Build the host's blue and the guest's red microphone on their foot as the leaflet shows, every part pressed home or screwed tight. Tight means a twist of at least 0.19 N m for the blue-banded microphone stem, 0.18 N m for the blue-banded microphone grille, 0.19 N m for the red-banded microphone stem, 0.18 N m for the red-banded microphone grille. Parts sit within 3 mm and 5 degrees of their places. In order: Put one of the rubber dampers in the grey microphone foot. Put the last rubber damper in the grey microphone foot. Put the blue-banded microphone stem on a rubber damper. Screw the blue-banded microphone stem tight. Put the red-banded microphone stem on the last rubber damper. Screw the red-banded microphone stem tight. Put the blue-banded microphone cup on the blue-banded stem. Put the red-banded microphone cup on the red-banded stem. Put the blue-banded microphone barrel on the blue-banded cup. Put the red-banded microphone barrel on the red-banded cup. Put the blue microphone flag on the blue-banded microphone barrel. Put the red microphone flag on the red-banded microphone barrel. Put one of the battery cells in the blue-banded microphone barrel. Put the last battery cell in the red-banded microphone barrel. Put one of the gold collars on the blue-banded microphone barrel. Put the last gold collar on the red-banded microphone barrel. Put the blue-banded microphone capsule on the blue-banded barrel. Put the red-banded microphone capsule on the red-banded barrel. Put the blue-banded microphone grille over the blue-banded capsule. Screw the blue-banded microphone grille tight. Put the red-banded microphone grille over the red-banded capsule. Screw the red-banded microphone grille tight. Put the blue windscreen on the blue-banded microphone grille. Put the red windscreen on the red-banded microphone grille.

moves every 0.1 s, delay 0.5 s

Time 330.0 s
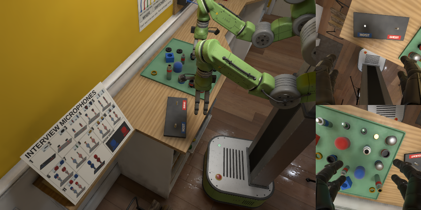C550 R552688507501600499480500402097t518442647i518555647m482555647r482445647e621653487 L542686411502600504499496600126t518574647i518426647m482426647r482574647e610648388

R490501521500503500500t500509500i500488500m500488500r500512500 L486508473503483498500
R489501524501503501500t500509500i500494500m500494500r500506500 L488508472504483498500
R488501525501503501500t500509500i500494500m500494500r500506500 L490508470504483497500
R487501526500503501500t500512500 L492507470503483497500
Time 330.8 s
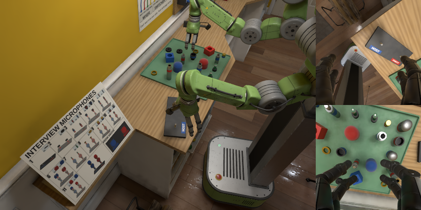C550 R543690524501600500473500404055t518462647i518532647m482532647r482468647e609652495 L527694390507598519449487585126t518574647i518426647m482426647r482574647e597653384

R487501527501503501500t500499502i500510503m500510503r500490503 L507504469503483497500
R487501527501504501500t500499501 L509504469503483497500
R487502527501504501500t500496501 L510504469503482497500
R487502527500503501500 L512503470504483497500
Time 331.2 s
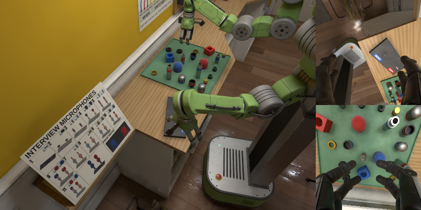C550 R537691536501600499467500405031t518472645i518519644m482519644r482481644e601651502 L525697376506596527429485568126t518574647i518426647m482426647r482574647e594654380

R487501526500503501500 L513503470504483497500
R488501525501503501500 L514503470503483496500
R489501524501503501500 L514503471503483496500
R489501522501503501500 L515502471504483497500
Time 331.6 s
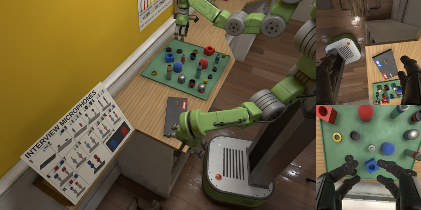C550 R530692548501600500463500407040t518472647i518528647m482528647r482473647e594648509 L528699363502594533413486546126t518574647i518426647m482426647r482574647e595656375

R490501520501503501500 L515502471504483497500
R491501518501503501500 L515502471503483496500
R492501516 L515503471503483496500
R493500514501502500500 L514503470504483497500
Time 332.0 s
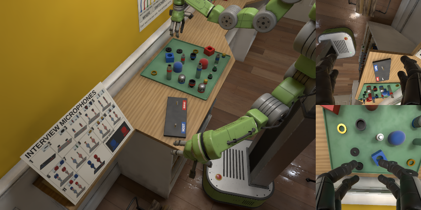C550 R524693559501600499459499409042t518471646i518528647m482528647r482472647e587644517 L533700350498592539403488522126t518574647i518426647m482426647r482574647e596655371

R494500513 L513503471504484497500
R496500511500501501500 L512503475503486497500
R497500509500501501500 L512502478502487497500
R497500508 L510501483502489498500
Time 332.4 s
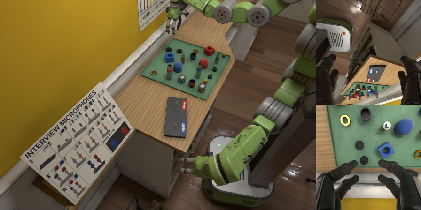C550 R520694567500600500455500411042t518471646i518528647m482528647r482472647e582640522 L539701337491590543400493495126t518574647i518426647m482426647r482574647e598655366

R497500506500501501500 L507500487501492498500
R499500504 L505500491501495499500
R500499503 L504500493500496499500
hold
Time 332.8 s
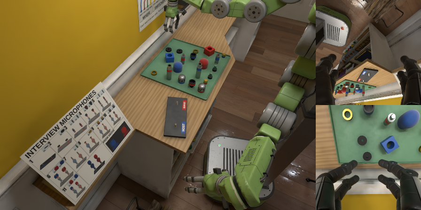C550 R517694572501600500453500412042t518471646i518528647m482528647r482472647e579635526 L544703326485588546404498473126t518574647i518426647m482426647r482574647e598655360

R500499500 L502500499500500500500
hold
hold
hold
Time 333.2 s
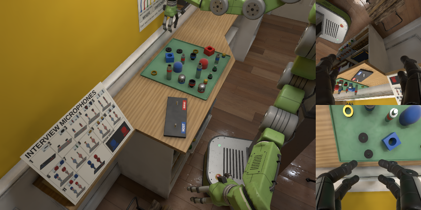C550 R516695574500600499453499412042t518471646i518528647m482528647r482472647e577633528 L546703322483587546407500464126t518574647i518426647m482426647r482574647e599655358

R502499500
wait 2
L502499500
hold
L501499500
hold
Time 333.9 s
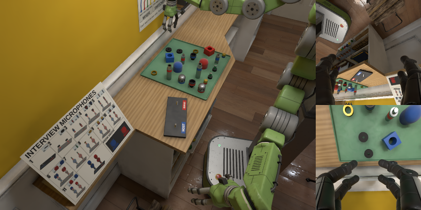C550 R516695575500600500453499412042t518471646i518528647m482528647r482472647e577633528 L547703321483587546407500464126t518574647i518426647m482426647r482574647e599655358

R501501499 L501501500
R501505499e499505500 L501506500e500506500
R501512500e499512500 L501512500e500512500
R501519500e499517500 L501519500e500519500
R501524500e499520500 L501524500e500523500
R501524500e499522500 L501524500e500524500
R501522500e499522500 L501523500e500524500
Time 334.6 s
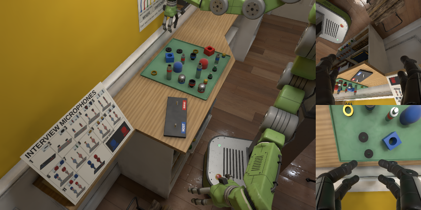C550 R516696574500600500453499412042t518471646i518528647m482528647r482472647e577634528 L547704321483587546407500464126t518574647i518426647m482426647r482574647e599656358

R502522499e499522500 L501522500e500523500
R502522499e499522500 L501521500e500522500
R501521500e499521500 L501521500e500522500
R501520500e499521500 L501521500e500522500
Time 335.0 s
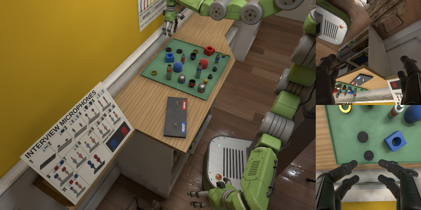C550 R516706575500600500453500412042t518471646i518528647m482528647r482472647e577643528 L547714321483587546407501464126t518574647i518426647m482426647r482574647e599665358

R501520499e499521500 L501521500e499522500
R501521500e499521500 L501521500e500522500
R501521500e499521500 L501521500e500522500
R502519500e499521500 L501519500e499521500
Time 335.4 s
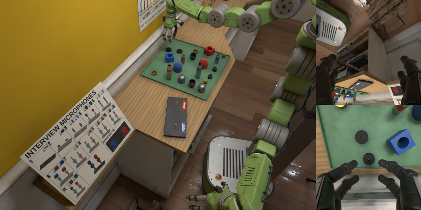C550 R516715575500600500453500412042t518471646i518528647m482528647r482472647e577653528 L547724321483587546407500464126t518574647i518426647m482426647r482574647e599675358

R502514499e499519500 L501515500e499517500
R501508500e499512500 L501509500e499511500
hold
hold
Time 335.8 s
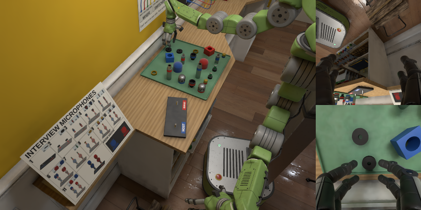C550 R516725575500600500453500412042t518471646i518528647m482528647r482472647e577662528 L547733321483587546407500464126t518574647i518426647m482426647r482574647e599684358

R502500499
hold
hold
R500501500
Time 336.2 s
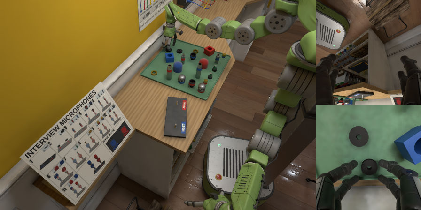C550 R516729575500600500453500412042t518471646i518528647m482528647r482472647e577668528 L547738321483587546407500464126t518574647i518426647m482426647r482574647e599689358

R500503500501501499500
R500504500
R500504500500500500500
R499505499
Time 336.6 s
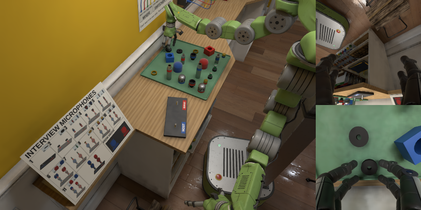C550 R516729574500600500453499412042t518471646i518528647m482528647r482472647e577668528 L547738321483587546407500464126t518574647i518426647m482426647r482574647e599689358

R500505500 L501499500
R500505500
R501505500
R501504499
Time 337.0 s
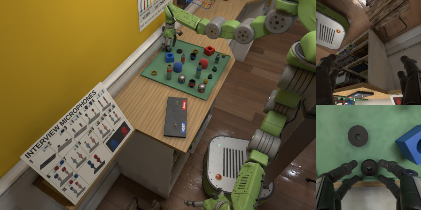C550 R516731575501600500452500412042t518471646i518528647m482528647r482472647e576668528 L547738321483587546407500464126t518574647i518426647m482426647r482574647e599689358

R501503500
R501503500
hold
R502501499
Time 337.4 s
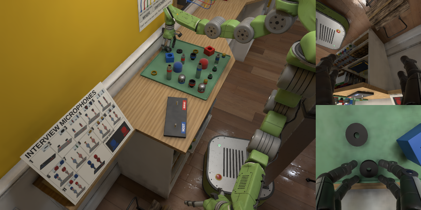C550 R515733575501600500452500412042t518471646i518528647m482528647r482472647e576668528 L547738321483587546407500464126t518574647i518426647m482426647r482574647e599689358

R501499499
Ri500501500m500501500
hold
hold
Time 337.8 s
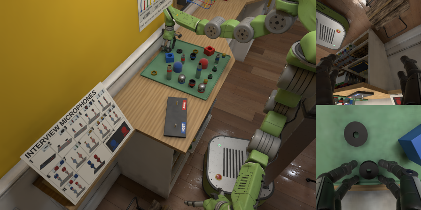C550 R515734575500600500452500412042t518471646i518528647m482528647r482472647e576668528 L547738321483587546407500464126t518574647i518426647m482426647r482574647e599689358

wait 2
R502500500
hold
R501501500
R501502499
hold
R501503499
hold
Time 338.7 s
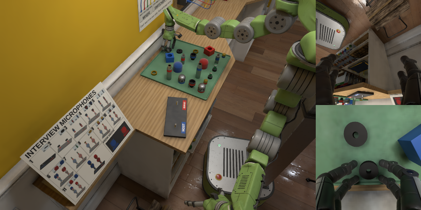C550 R515734575500600500452500412042t518471646i518529647m482529647r482472647e576668528 L547738321483587546407500464126t518574647i518426647m482426647r482574647e599689358

R501500500
hold
hold
Rr500499500
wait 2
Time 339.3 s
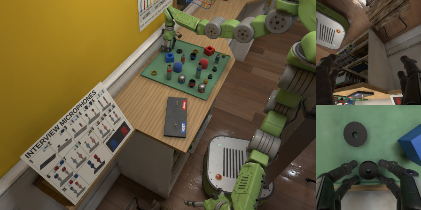C550 R515734574500600500452500412042t518471646i518529647m482529647r482471647e576668528 L547738321483587546407500464126t518574647i518426647m482426647r482574647e599689358

Rt500504500i500496500m500496500r500504500
R502500499t500505500i500495500m500495500r500505500
Ri500495500m500495500r500505500
Rt500505500i500495500m500495500r500505500
Rt500505500i500495500m500495500r500505500
Rt500505500i500495500m500495500r500505500
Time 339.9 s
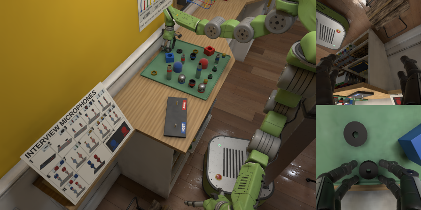C550 R515734575500600500452500412042t518471646i518529647m482529647r482471647e576668528 L547738321483587546407500464126t518574647i518426647m482426647r482574647e599689358

Rt500505500i500495500m500495500r500505500
Rt500500501i500498500m500495500r500505500
R501500500t500503499i500494498m500494498r500506498
Rt500509496i500486495m500487495r500513495
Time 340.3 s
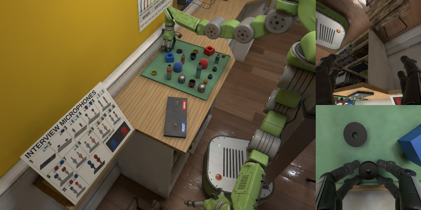C550 R515734574500600500452500412030t518477646i518524647m482524647r482476647e576668528 L547738321483587546407500464126t518574647i518426647m482426647r482574647e599689358

Rt500514494i500480492m500480492r500520492
hold
Ri500485494r500516494
hold
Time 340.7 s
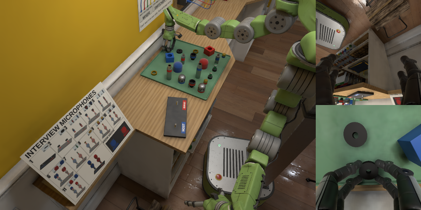C550 R515734574500600500452500412025t518480647i518521647m482521647r482479647e576668528 L547738321483587546407500464126t518574647i518426647m482426647r482574647e599689358

hold
hold
hold
R502498500
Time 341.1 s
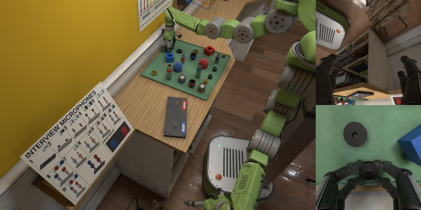C550 R515735574501600500452500412018t519483646i518517645m482518646r482483646e576668528 L547738321483587546407500464126t518574647i518426647m482426647r482574647e599689358

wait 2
R501497499
R501496499
R502495500
R502494500
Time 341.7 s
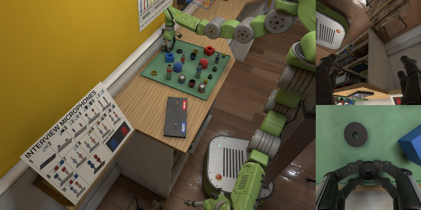C550 R515734575500600500452500412018t519483646i518517645m482518646r482484645e576668528 L547738321483587546407500464126t518574647i518426647m482426647r482574647e599689358

R503493499
R503492498
R504492498
R504493498
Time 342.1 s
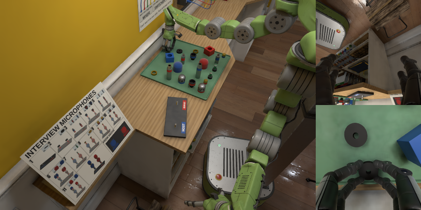C550 R515733574500600500452500412018t519483646i518517645m482518646r482484645e576668528 L547738321483587546407500464126t518574647i518426647m482426647r482574647e599689358

R503495499
hold
hold
hold
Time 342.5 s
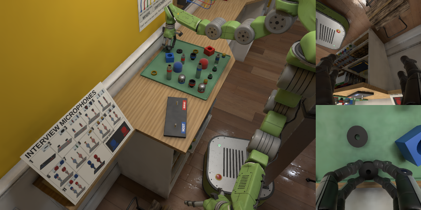C550 R516730574500600500452500412018t519483646i518517645m482518646r482484645e577669527 L547738321483587546407500464126t518574647i518426647m482426647r482574647e599689358

R501498500 L501498500
R501493500e499493500 L501493500e500494500
R501485500e499485500 L501486500e500486500
R501478499e499480500 L501479499e499480500
R502474499t499512495i501485494m501482493r501514494e499478500 L501474500e499476500
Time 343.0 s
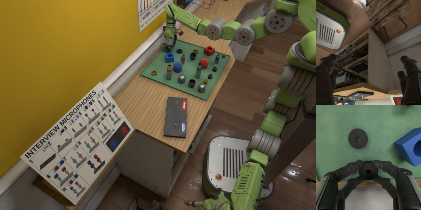C550 R517729574501600500452500412018t519483646i518517645m482518646r482484645e578669527 L547738321483587546407500464126t518574647i518426647m482426647r482574647e599689358

R502473499e499476500 L501472500e499475500
R501476500e499476500 L501476500e499477500
R501480500e499478500 L501479500e499480499
R501480500e499479500 L501480500e499480500
